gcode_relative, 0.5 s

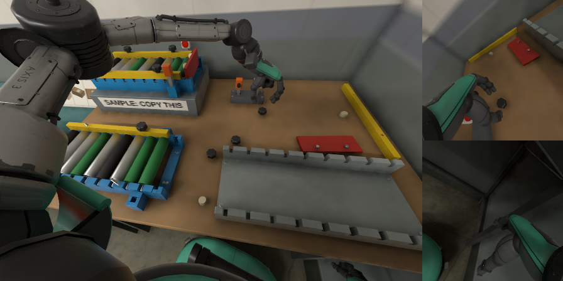R 225 -289 603, 0 0 -100, 100 0 0, 96, tips 15 -12 123, 21 106 124, 4 106 125, -13 107 122, -28 104 102. L 610 64 919, -1 0 -100, -46 89 0, 46, tips 15 -16 124, 23 -77 125, 6 -77 125, -10 -41 66, -21 -39 60. Base. Head 24 42. Camera 151 34 1245, 55 30 -78, 40 -91 -7

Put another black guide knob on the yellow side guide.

T2 G91 G1 X3.4 Y-3.3 Z-1.5 A0.0 B0.0 C0.0 S46.9
T2 M100 (index) 0.0 -1.0 1.0
